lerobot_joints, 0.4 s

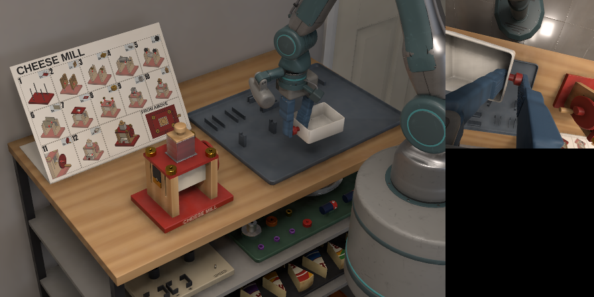R joints -17 18 137 -1 25 21, 376 104 139, 0 -1 -100, 5 100 -1, 24. Torso joints 269. Base. Camera -759 1073 1165, 67 -46 -59, -56 -83 1
{"j1.pos": -17.1, "j2.pos": 17.7, "j3.pos": 136.9, "j4.pos": -1.2, "j5.pos": 25.1, "j6.pos": 21.2, "grip.pos": 27, "t1.pos": 269.0, "forward.pos": 0.0, "left.pos": 0.0, "turn_left.pos": 0.0}

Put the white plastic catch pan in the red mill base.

{"j1.pos": -30.9, "j2.pos": 15.6, "j3.pos": 140.4, "j4.pos": 0.0, "j5.pos": 24.2, "j6.pos": 18.8, "grip.pos": 0, "t1.pos": 269.1, "forward.pos": 0.0, "left.pos": -0.2, "turn_left.pos": 0.0}
